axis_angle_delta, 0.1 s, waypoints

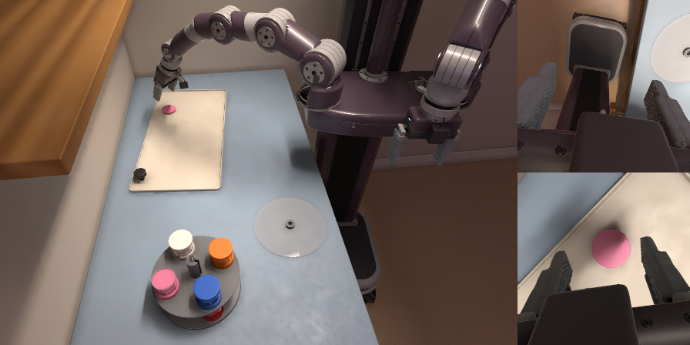R -270 -741 98, -22 -36 -91, -85 53 0, 74. L 348 -7 324, 0 0 -100, 0 -100 0, 94. Base. Camera 914 -360 853, -70 0 -72, 0 100 0

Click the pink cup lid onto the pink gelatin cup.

right position: -0.7 -0.4 -0.8; rotation: -0.59 0.68 -0.44 0.9
left position: 0.1 0.0 0.0
base: -0.1 0.0 0.0
